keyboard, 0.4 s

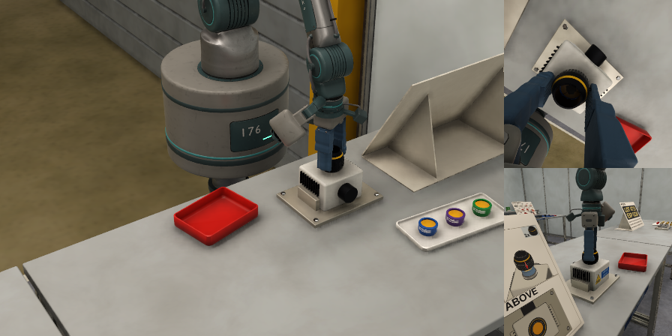R 150 971 1525, 0 100 0, -52 0 -85, 55. Base. Camera 1082, -1 54 84, 100 1 0

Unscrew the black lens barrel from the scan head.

> d7 s3 q16 x10
